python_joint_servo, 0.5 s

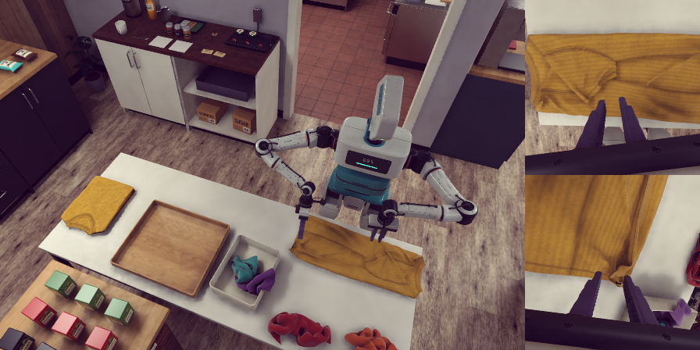R joints 86 61 -113 133 40 -63 -13, 425 -216 79, 47 7 -88, 87 15 47, 41. L joints 95 41 -95 120 92 -87 89, 374 140 172, 0 0 -100, 17 -99 0, 25. Torso joints 403. Base. Camera 1392 -44 1721, -59 -23 -77, -36 93 -1
right.servo_j([1.494, 1.067, -1.976, 2.317, 0.701, -1.103, -0.224])
right.gripper.move(0.041)
left.servo_j([1.663, 0.712, -1.663, 2.095, 1.612, -1.512, 1.545])
left.gripper.move(0.025)
torso.move(0.403)
base.move(0.000, 0.000, 0.000)

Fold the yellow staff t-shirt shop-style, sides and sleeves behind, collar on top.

right.servo_j([1.426, 1.002, -1.981, 2.180, 0.659, -1.023, -0.230])
